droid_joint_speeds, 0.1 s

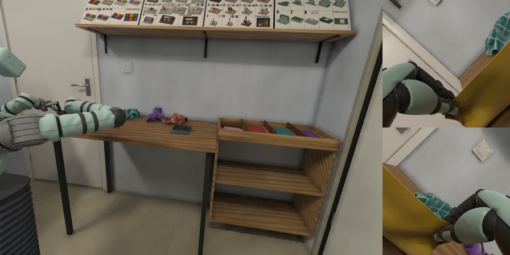R joints 101 66 -63 123 53 -94 111, 661 -118 881, 56 3 -83, 83 4 56, 0, tips 13 36 105, 18 41 105, 5 38 106. L joints 80 49 -34 121 50 -107 93, 660 112 884, 56 -3 -83, -83 5 -56, 0, tips 12 -36 106, 18 -43 106, 4 -36 104. Torso joints 53. Base. Camera -375 -871 1158, 95 13 -27, 15 -99 6

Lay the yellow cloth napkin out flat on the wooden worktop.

[-0.14, -0.05, -0.07, 0.24, -0.08, -0.38, 0.29, 1.00, 0.000, 0.000, 0.000, 0.000, 0.000, 0.000, 0.000, 0.000, 0.000, -0.20, 0.00, -0.02, 0.25, -0.09, -0.14, 0.15, 1.00, 0.000, 0.000, 0.000, 0.000, 0.000, 0.000, 0.000, 0.000, 0.000, -0.001, 0.000, 0.000, 0.00]
